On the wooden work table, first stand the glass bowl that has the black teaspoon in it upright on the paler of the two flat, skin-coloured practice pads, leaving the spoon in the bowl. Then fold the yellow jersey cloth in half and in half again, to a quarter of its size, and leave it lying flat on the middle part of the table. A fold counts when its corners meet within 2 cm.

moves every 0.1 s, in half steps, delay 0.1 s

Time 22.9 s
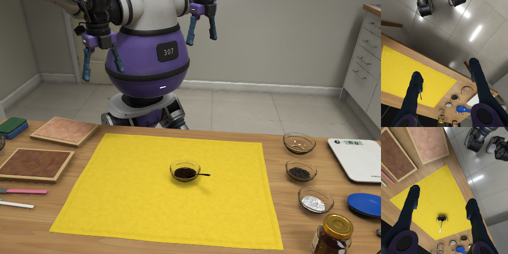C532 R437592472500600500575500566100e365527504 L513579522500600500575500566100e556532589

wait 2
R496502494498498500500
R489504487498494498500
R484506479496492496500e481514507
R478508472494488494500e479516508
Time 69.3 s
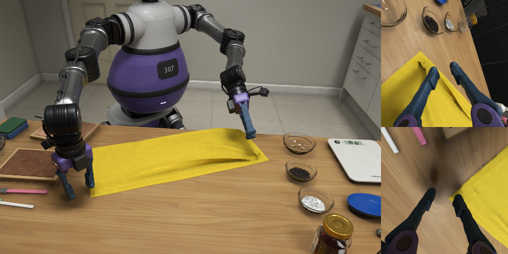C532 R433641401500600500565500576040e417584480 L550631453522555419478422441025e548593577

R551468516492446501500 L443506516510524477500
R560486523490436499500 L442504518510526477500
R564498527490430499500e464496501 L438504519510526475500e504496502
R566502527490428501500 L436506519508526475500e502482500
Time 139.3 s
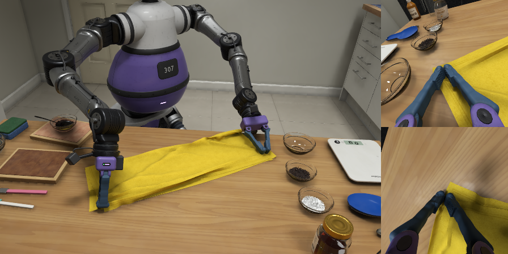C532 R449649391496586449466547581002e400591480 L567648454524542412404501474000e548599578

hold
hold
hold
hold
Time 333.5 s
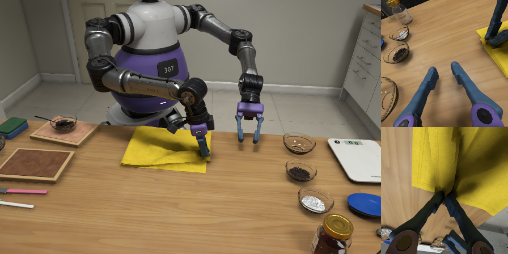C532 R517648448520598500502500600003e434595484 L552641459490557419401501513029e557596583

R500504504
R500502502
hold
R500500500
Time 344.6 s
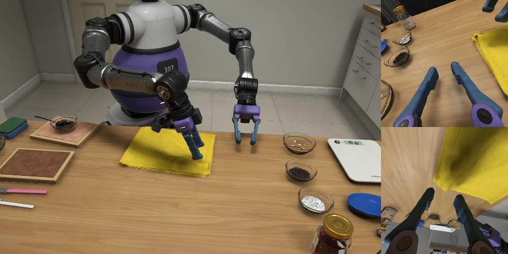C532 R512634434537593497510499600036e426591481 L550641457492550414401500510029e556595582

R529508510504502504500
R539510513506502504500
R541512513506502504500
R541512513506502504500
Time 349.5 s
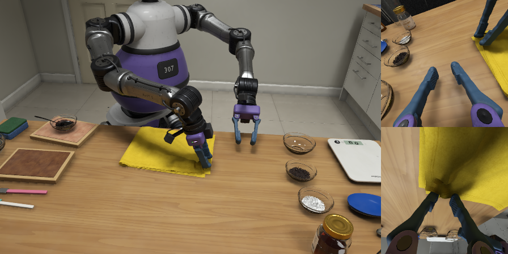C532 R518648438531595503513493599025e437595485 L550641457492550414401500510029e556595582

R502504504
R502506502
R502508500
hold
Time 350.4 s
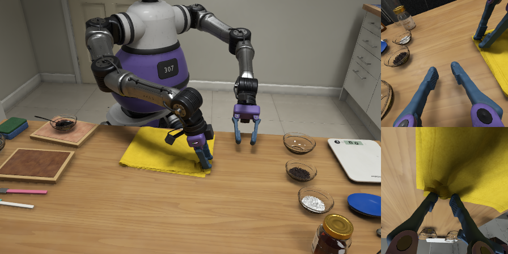C532 R519649439531595503513493599025e437596485 L550641457492550414401500510029e556595582

R500506500492500499500
R500508502494500500500
hold
hold
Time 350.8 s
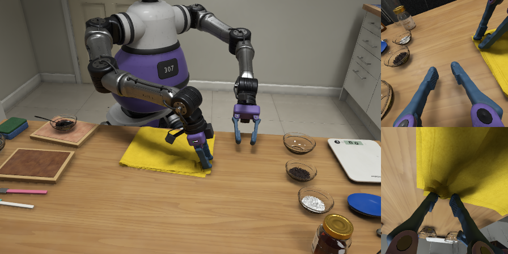C532 R519649439531595498513498599025e435596484 L550641457492550414401500510029e556595582

R498506494500500502512
R497506490
R499508492
hold
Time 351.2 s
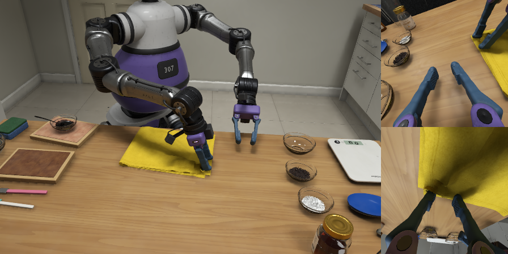C532 R519649438531595498513498599037e436596484 L550641457492550414400500510029e556595582

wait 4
R498508494500500500512
R499508488
hold
R498508496
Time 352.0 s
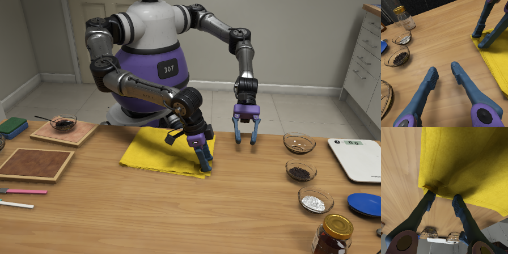C532 R519649436531595498513498599042e437596485 L550641457492550414401500510029e556595582

hold
R498508498
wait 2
R498506498
R498502498
R500498498
R504494498
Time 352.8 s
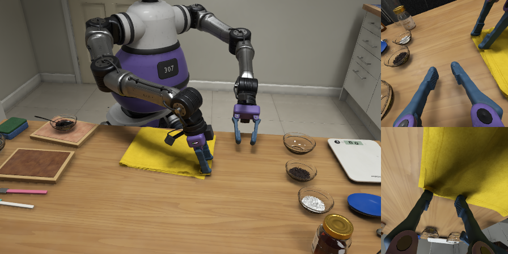C532 R519649436531595498513498599049e437596485 L550641457492550414401500510029e556595582

R510492499
R516492497
R522494496
R524494496
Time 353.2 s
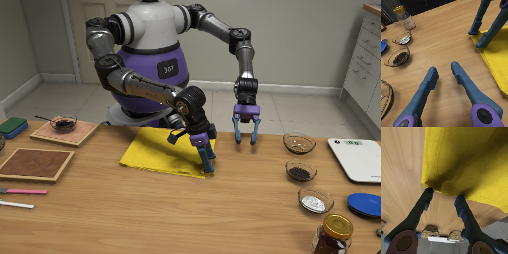C532 R521647436531595498513498599049e440595486 L550641457492550414400500510029e556595582

R524492496
R527488494
R522488496
R516492497 L500500500
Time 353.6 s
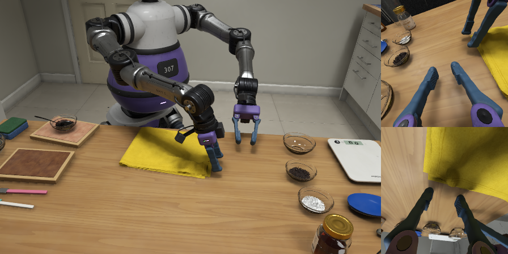C532 R527645435531595498513498599049e450592490 L550641457492550414400500510029e556595582

R508496497
hold
hold
hold
R494494500
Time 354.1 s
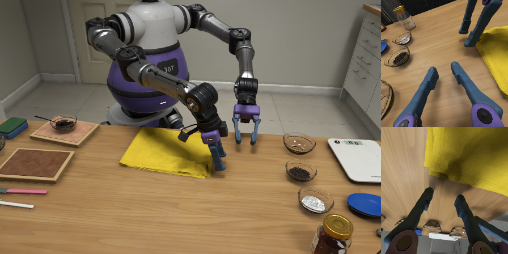C532 R529644435531595498513498599049e456590493 L550641457492550414401500510029e556595582

R488488499
R480482496
R474480498
R468484497
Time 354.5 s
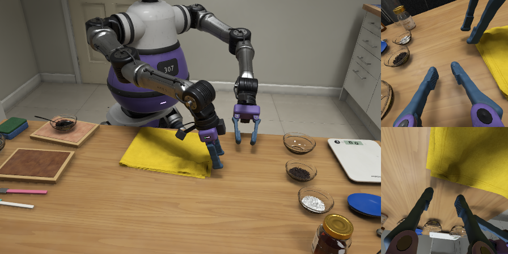C532 R526641434531595497513499599049e448590489 L550641457491550414401500510029e556595582

R466492497
R472496498
R480496498
R488498499
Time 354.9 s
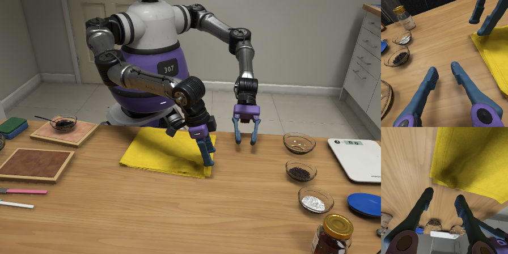C532 R519639433531595497513499599049e440591485 L550641457491550414401500510029e556595582

hold
hold
hold
R502508506
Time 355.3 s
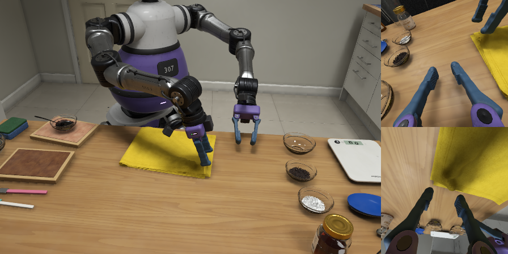C532 R518639433531595498513498599049e438591485 L550641456491550414401500510029e556595582

R501516512
R498524520
R498528524e474514494
R499526516e482508497
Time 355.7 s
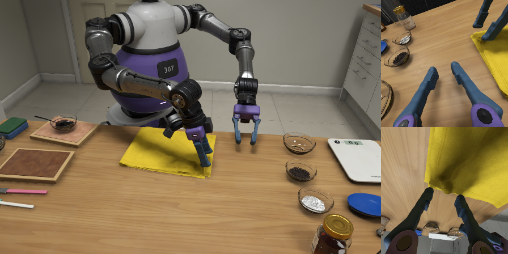C532 R518643437531595498513498599049e436594484 L550641456491550414401500510029e556595582

R499522508
R500518504
R500516502
R500512500
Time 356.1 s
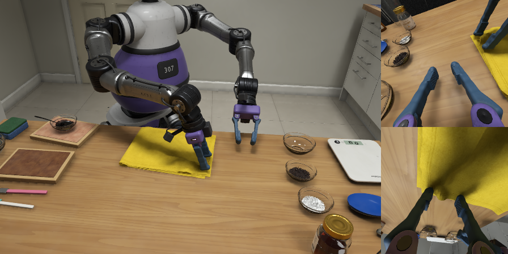C532 R518648439531595498513498599049e433595484 L550641457492550414401500510029e556595582

R500508500
hold
hold
R498506494500500500515
R497506488
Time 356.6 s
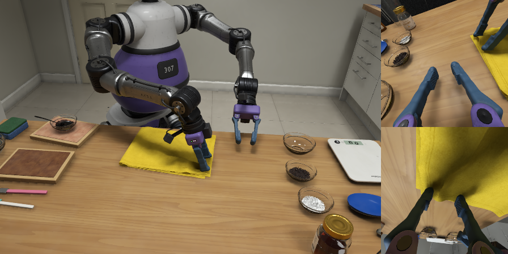C532 R518649438531595497513499599049e434596484 L550641457492550414401500510029e556595582

hold
R498506496
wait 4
R500500498
R500494498
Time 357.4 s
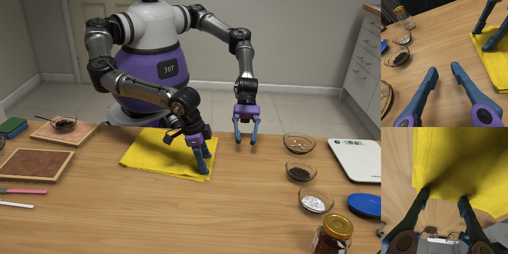C532 R517649437531595497513499599064e434596484 L550641457492550414401500510029e556595582

R500486498
R500476496
R499468486
R500468478
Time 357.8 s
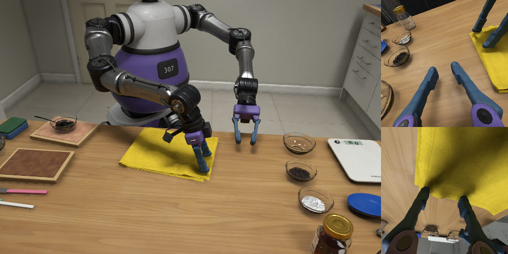C532 R517645436531595497513499599064e435594484 L550641457492550414401500510029e556595582

R500474480
R499480486
R499490492
hold
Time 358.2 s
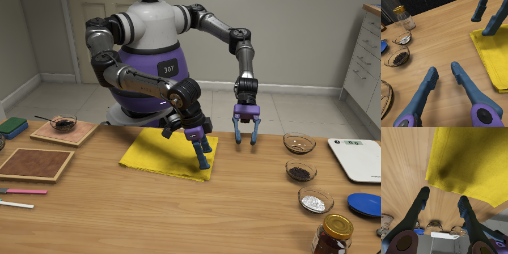C532 R517640432531595497513498599064e439591485 L550641457492550414400500510029e556595582

hold
hold
R502506504
R503516510
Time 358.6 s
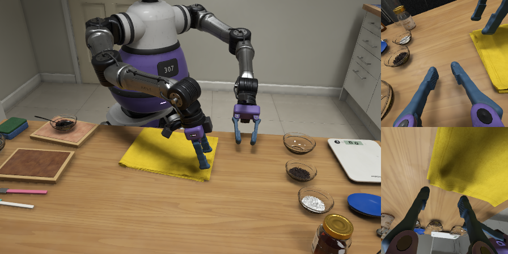C532 R517640432531595497513499599064e439591485 L550641457492550414401500510029e556595582

R503526518498500500500
R502530522496500500500
R503528516
R502522506
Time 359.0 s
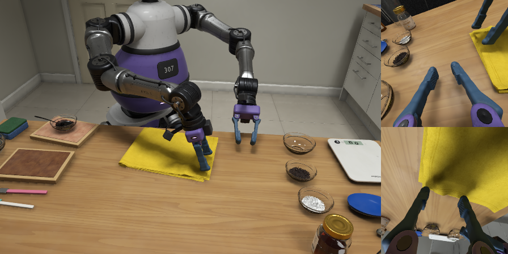C532 R518645436531595495513501599064e435594484 L550641457491550414401500510029e556595582

R500518502
R500514502
R500512500
R500508500
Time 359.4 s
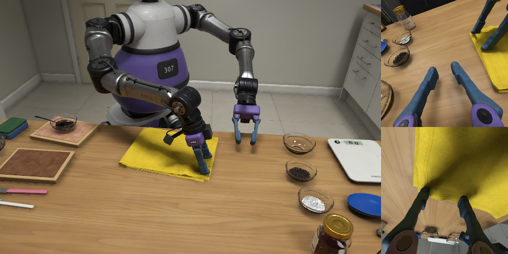C532 R518649436531595495513501599064e435596484 L550641457492550414401500510029e556595582

R500508500
R500508500
R500508500500500502500
R500508500
R500508500500500500510
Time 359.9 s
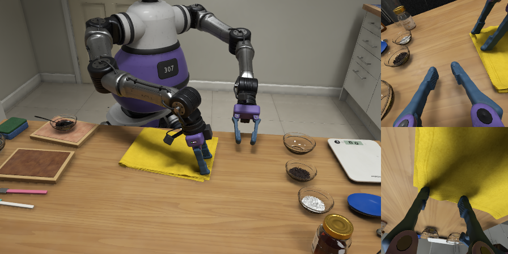C532 R518649436531595495513501599064e435597484 L550641457492550414400500510029e556595582

R500508496
R499508492
hold
hold
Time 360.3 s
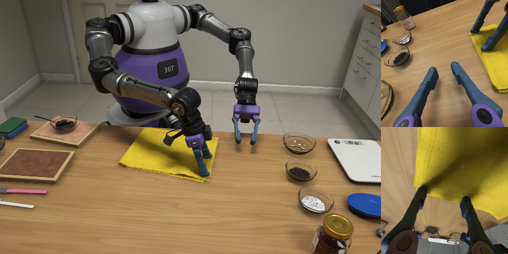C532 R518649436531595495513501599074e435597484 L550641457492550414401500510029e556595582

R498508498
hold
hold
R498508496500500502504
R498508494
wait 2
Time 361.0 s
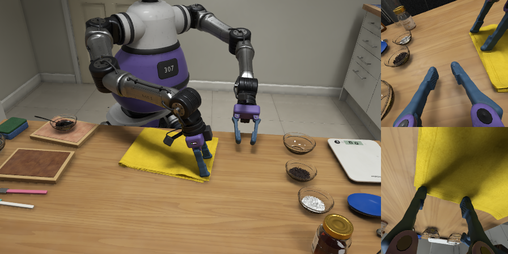C532 R518649435531595495513501599077e436596485 L550641457492550414401500510029e556595582

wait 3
R500504498
R500502498
R500496500
R498488498
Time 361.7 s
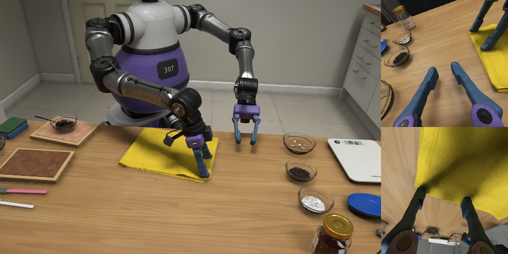C532 R518649435530595495513501599078e436596485 L550641457492550414401500510029e556595582

R499478492
R499468486
R500464480
R500464476
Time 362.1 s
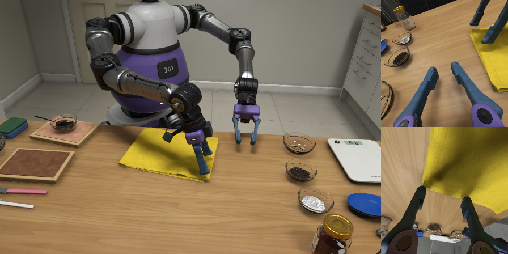C532 R518643432530595495513501599078e437594485 L550641457492550414401500510029e556595582

R500470480
R499480486
R499490492
hold
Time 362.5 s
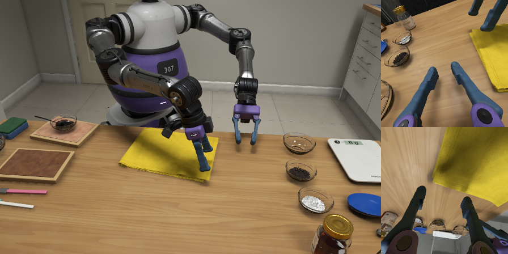C532 R517638429530595495513501599078e442590486 L550641456492550414400500510029e556595582

hold
R487504509e467502487
R470506520
R449508530
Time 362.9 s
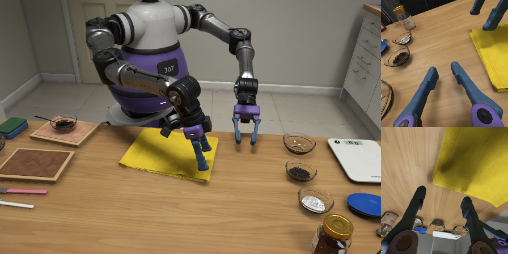C532 R515638430530595495513501599078e440589485 L550641457491550414401500510029e556595582

R439510539502500498500
R434512543
R432512543
R432512543e410504499
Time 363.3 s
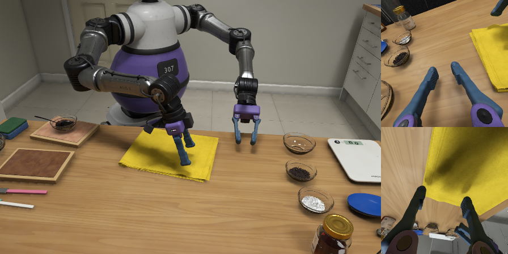C532 R502640438531595495513501599078e418594480 L550641457491550414401500510029e556595582

R437512541504500500500
R453518530
R470524520
R485522511
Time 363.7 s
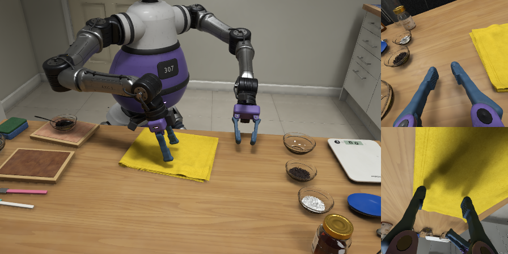C532 R490644446531595496513500599078e401595481 L550641457491550414401500510029e556595582

R494518504
R500516500
R500516498
R500512498
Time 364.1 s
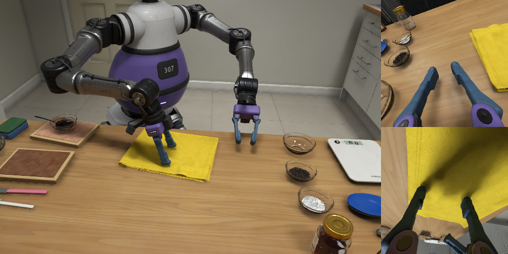C532 R489648447531595496513499599078e398597481 L550641456491550414401500510029e556595582

R500508500
hold
R500504500
hold
hold
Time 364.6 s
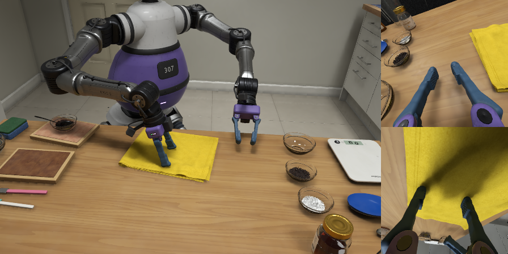C532 R489649446531595496513500599078e398597481 L550641457492550414401500510029e556595582

hold
R500504500502500500500
R500504498
R501504492
R499504486
R499504482
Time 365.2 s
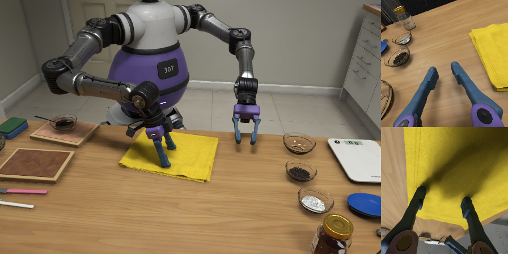C532 R489649445531595497513499599078e399597481 L550641457492550414401500510029e556595582

R497504482
R497504482
R498504480
R498504480
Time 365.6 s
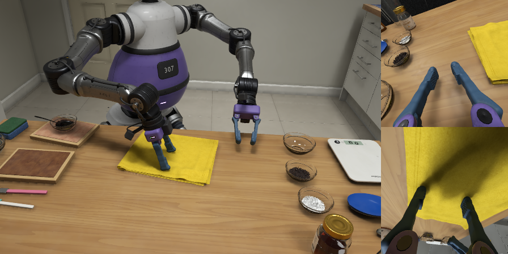C532 R488649442531595497513499599078e400597481 L550641457492550414401500510029e556595582

R498504480
R499504482
R499504484
R499504488
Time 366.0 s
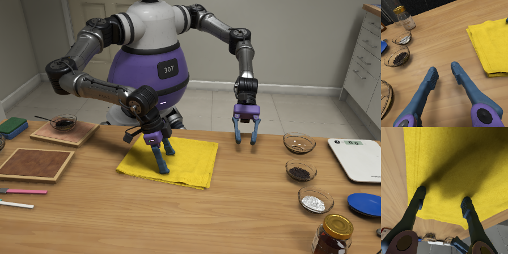C532 R488649438531595497513499599078e402597481 L550641457492550414401500510029e556595582

hold
hold
hold
R500498498
R500486498
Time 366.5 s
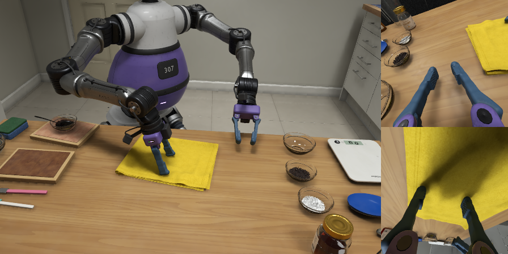C532 R488649437531595497513499599078e403597481 L550641457492550414401500510029e556595582

R500466496
R500444494
R503426488e510464495
R505414484
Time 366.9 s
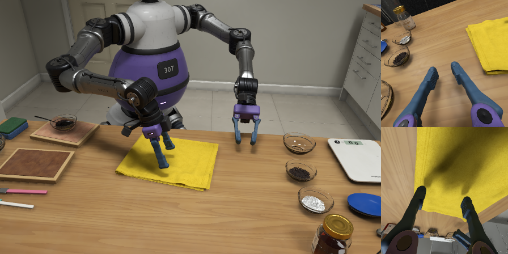C532 R488638435531595497513499599078e404592480 L550641456492550414401500510029e556595582

R505408484
R505412484
R503428486
R503450490
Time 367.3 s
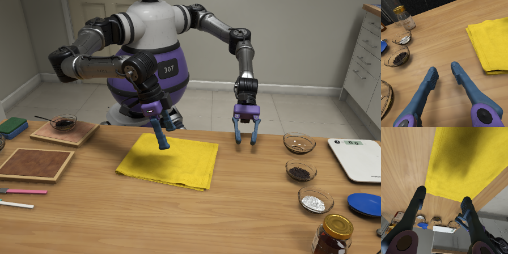C532 R489620432531595497513499599078e408586480 L550641457492550414401500510029e556595582

R502474494
hold
hold
hold
R491496511500500500503 L500484500500500500540
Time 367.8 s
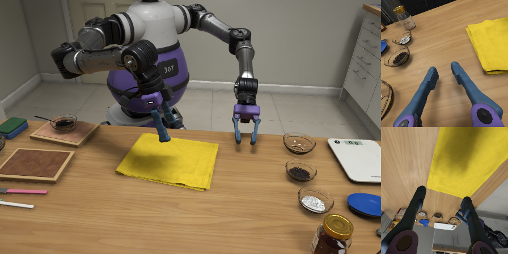C532 R490615431531595497513499599078e411583479 L550641456492550414401500510029e556595582

R482490527 L500466500500500500540
R471484542 L500444504500500500540
R464480551 L501430510500500500540
R462478555 L502426526500500500532
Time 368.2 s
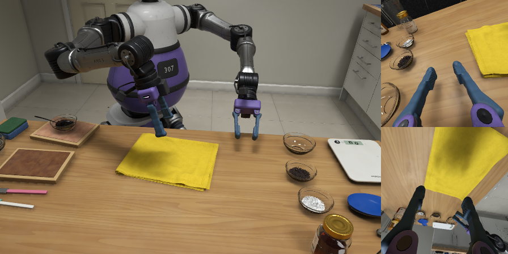C532 R486613437531595497513499599081e404584480 L550634457491550414401500510048e558590583

R462478555 L503430544
R461478557e447490512 L505436561
R464478555e451484512 L503442566500500500500
R470480544 L501454558e532442551
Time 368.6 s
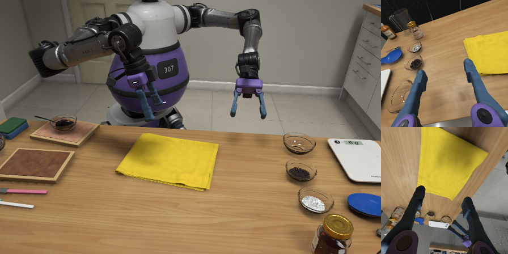C532 R477609449531595496513499599081e391583482 L551618466492550414400500510080e567574591

R480486530 L501470542e521460538
R491494515 L500486520
hold
L500500500
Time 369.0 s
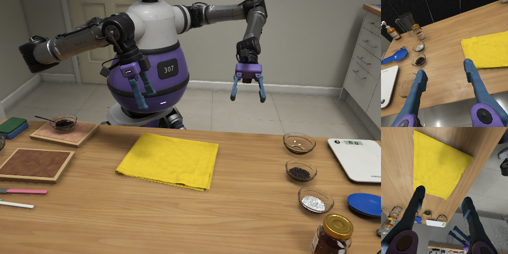C532 R472605456531595497513499599081e385581484 L551611475492550414400501510080e572565599

R500500500
hold
hold
hold
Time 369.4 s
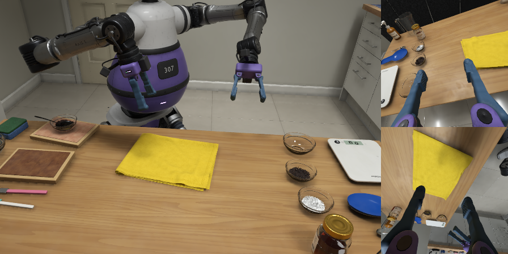C532 R472605456531595497513499599081e385581484 L551611475492550414400501510080e572565599

hold
hold
hold
hold
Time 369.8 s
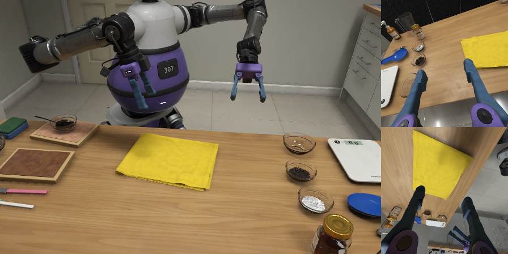C532 R472605456531595497513499599081e385581484 L551611475492550414400501510080e572565599

hold
hold
hold
hold
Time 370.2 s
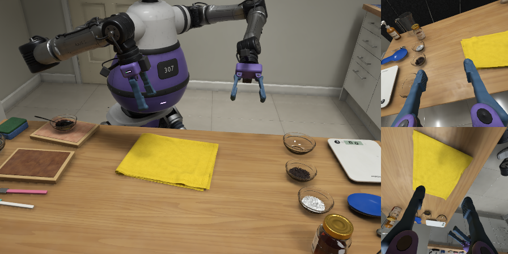C532 R472605456531595497513499599081e385581484 L551611475492550414400501510080e572565599

done
